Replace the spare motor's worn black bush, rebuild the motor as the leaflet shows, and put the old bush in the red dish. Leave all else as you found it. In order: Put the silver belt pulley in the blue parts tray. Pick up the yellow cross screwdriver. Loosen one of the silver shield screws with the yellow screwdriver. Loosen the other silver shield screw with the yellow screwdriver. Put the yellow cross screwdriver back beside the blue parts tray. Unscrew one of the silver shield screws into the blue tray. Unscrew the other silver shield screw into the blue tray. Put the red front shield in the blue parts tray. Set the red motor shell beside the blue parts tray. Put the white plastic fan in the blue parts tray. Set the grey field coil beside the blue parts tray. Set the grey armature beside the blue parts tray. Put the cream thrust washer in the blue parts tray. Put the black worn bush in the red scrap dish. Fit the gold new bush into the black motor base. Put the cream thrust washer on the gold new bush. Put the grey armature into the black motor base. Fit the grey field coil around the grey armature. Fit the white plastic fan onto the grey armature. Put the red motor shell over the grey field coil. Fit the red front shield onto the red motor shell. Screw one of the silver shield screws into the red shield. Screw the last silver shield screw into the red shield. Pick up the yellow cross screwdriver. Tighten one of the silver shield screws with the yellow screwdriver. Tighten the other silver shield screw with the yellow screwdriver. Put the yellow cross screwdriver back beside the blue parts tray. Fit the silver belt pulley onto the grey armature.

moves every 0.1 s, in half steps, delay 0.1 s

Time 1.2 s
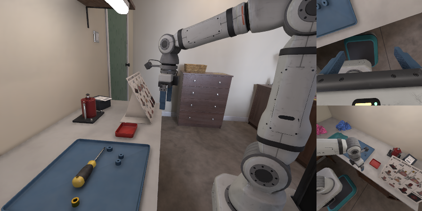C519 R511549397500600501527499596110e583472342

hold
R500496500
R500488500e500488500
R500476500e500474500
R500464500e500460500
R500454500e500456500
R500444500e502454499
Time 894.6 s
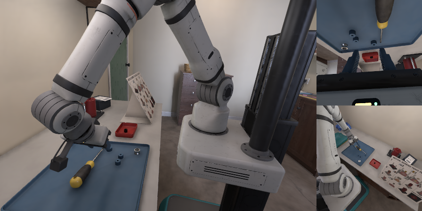C519 R459574359505581559401498513045e502453355

R557496545465508506500
R555494545467508506500
R555494545467508506500
R553494546466508504500
R552496542466508504500
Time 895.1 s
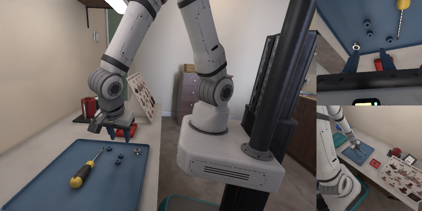C519 R473573370504595531402498520045e515439373

R545496537470506505500
R540498532474506504500
R530504523478506504500
R523510516482504503500
R516522509486502502500
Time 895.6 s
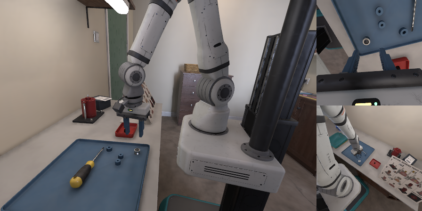C519 R482574377501600510403499525045e523434384

R512530508490502502500
R507536505494502501500
R502534502494502501500
R502534498494500501500
R498534498494500501500
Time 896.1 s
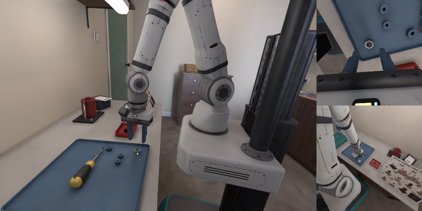C519 R483583378500600503404500527045e516437384

R498528500494502501500
R498520500
R500510500
hold
R500500500
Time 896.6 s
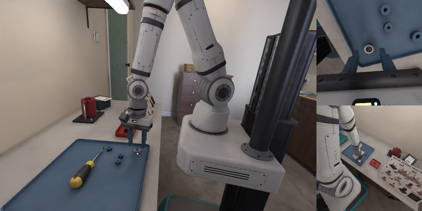C519 R483587378500600500404500527045e510439383

hold
hold
R500502500500500500491
R502506500
R502510500
R500512500
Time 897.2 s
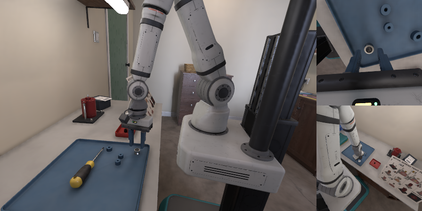C519 R483588378500600500404500527036e509440383

R500512500
R500512500
R502512500
R500512500
R500512500
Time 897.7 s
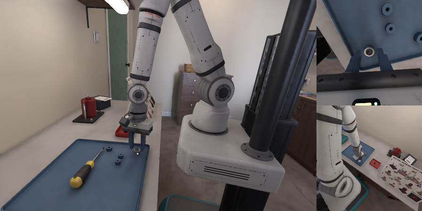C519 R483592378500600500404500527036e506442382

R500512500
R502512500
R502512500
R500512500
R500510500
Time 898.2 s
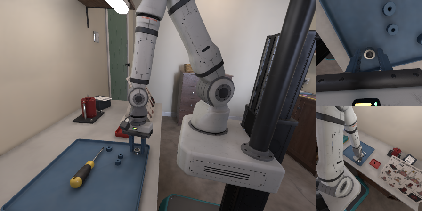C519 R484595378500600500404500527036e502444381

hold
hold
hold
R500500500500500500464
hold
hold
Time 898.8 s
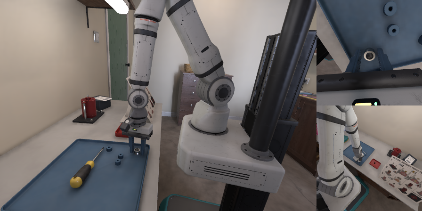C519 R484595378500600500404500527029e501445381

hold
hold
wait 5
R500488500
R500474500
R502460500
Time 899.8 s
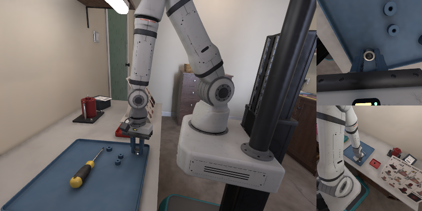C519 R483594378500600500404500527023e504443382

R502454502
R500446500
R496438501500500500500
R483432507
R465430518
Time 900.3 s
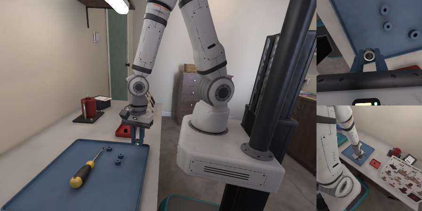C519 R483581378499600500404499527023e520435386

R443444534500502500500
R428462543500504500500
R421474546500504500500
R421474546500504500500
R423472546502504500500
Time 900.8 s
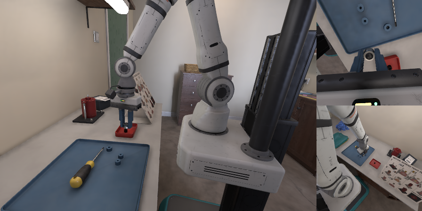C519 R467569387500600499404500529023e520434391

R421472546502504502500
R419472547500504502500
R419470547500504500500
R419470547500504500500
R419474547500504500500
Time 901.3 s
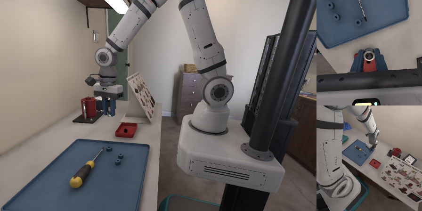C519 R447562399500600500406500533023e512438396

R419474549500504502500
R421472550502504502500
R424472552502504500500
R426478553500504500500
R432482563500504500500
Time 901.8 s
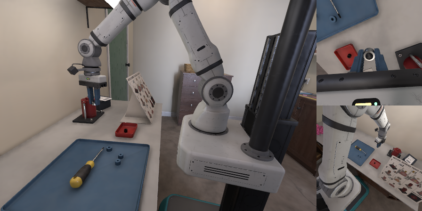C519 R427555412500600500407500536023e502444401

R437486572500504502500
R447490582500504502500
R454496587500504502500
R457496589500504500500
R456494587500504500500
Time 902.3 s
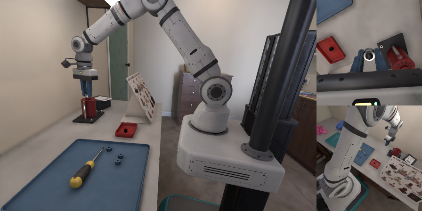C519 R412552431500600499408500539023e492453411

R456494585
R459496582502504502500
R465496577
R470496570500504500500
R476494559
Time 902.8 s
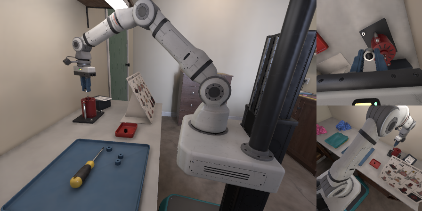C519 R402551452499600500409500542023e484464421

R480498548
R484504535502502502500
R488514526
R494522513
R499526504
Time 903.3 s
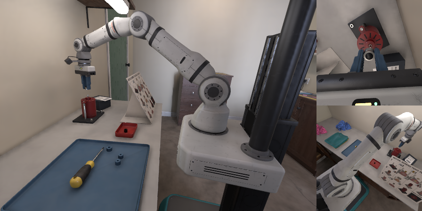C519 R398553462499600500410500544023e480471426

R500524500
R502520498
R502512500
hold
hold
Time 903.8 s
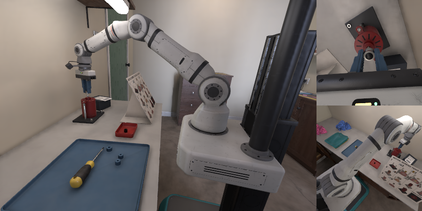C519 R398557462499600500410499544023e480472426

hold
R500500500
R502502500
R502506500
R504506499
R502506500
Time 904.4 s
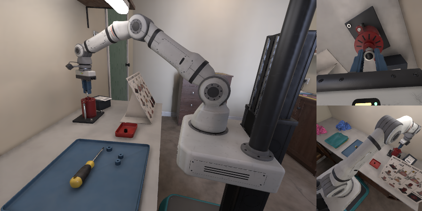C519 R398558462499600500410499544023e480472426

hold
R500504500
R500504500
R502506500
R500504500
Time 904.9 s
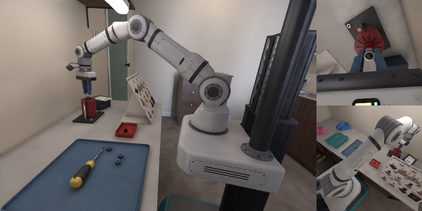C519 R398560462499600500410499544023e480473427

R500504500
R500504500
R502504500
R502504500
hold
